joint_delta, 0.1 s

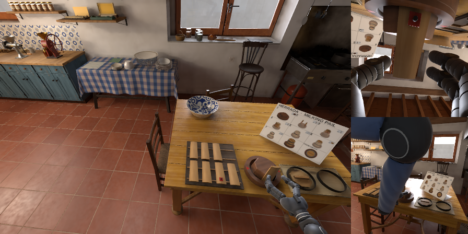R joints 50 66 -117 105 54 -9 -34, 692 -382 931, 91 35 -20, -38 92 -10, 61, tips 0 -42 176, 15 41 178, -15 41 178. Torso joints 921. Base. Camera 133 19 1745, 70 27 -66, 35 -94 -1

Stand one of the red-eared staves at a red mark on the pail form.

R564571522556315525474477t500512500i500488500m500488500 B500500500
